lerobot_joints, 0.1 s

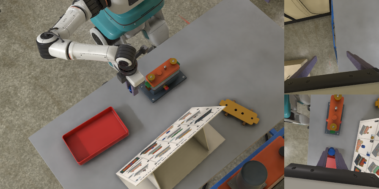R joints 134 58 -116 97 -66 99 -51, 436 -333 1070, 0 1 -100, 100 -5 0, 27. L joints -35 134 26 72 129 -86 4, 493 453 1059, 0 0 -100, 0 -100 0, 128. Torso joints 331. Base. Camera 1082 -727 2562, -36 24 -90, 65 76 -6
{"right_j1.pos": 133.8, "right_j2.pos": 57.9, "right_j3.pos": -116.1, "right_j4.pos": 97.5, "right_j5.pos": -66.4, "right_j6.pos": 98.8, "right_j7.pos": -51.0, "right_grip.pos": 21, "left_j1.pos": -35.1, "left_j2.pos": 134.2, "left_j3.pos": 25.8, "left_j4.pos": 71.9, "left_j5.pos": 128.7, "left_j6.pos": -85.7, "left_j7.pos": 3.8, "left_grip.pos": 100, "t1.pos": 331.0, "forward.pos": 0.0, "left.pos": 0.0, "turn_left.pos": 0.0}

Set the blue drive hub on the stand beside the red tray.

{"right_j1.pos": 133.7, "right_j2.pos": 61.5, "right_j3.pos": -119.5, "right_j4.pos": 98.0, "right_j5.pos": -69.4, "right_j6.pos": 97.1, "right_j7.pos": -54.7, "right_grip.pos": 0, "left_j1.pos": -35.0, "left_j2.pos": 134.3, "left_j3.pos": 25.8, "left_j4.pos": 71.6, "left_j5.pos": 128.8, "left_j6.pos": -86.0, "left_j7.pos": 3.7, "left_grip.pos": 100, "t1.pos": 328.5, "forward.pos": 0.0, "left.pos": 0.0, "turn_left.pos": 0.0}
